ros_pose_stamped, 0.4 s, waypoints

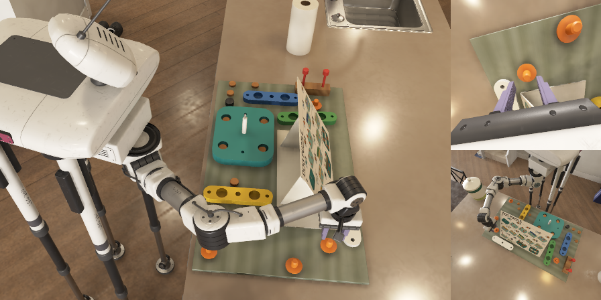R 841 7 80, 0 0 -100, -97 -25 0, 44. Base. Camera 742 -720 1226, -20 62 -76, 95 32 1
pose: {position: {x: 0.8413, y: 0.0073, z: 0.0805}, orientation: {x: -0.791, y: 0.612, z: 0.001, w: 0.001}}
gripper: {position: 0.0438}
base: {forward: 0.0000, left: 0.0000, turn_left: 0.000}

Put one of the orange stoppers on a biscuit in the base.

pose: {position: {x: 0.8381, y: 0.0052, z: 0.0436}, orientation: {x: -0.788, y: 0.616, z: 0.001, w: 0.001}}
gripper: {position: 0.0408}
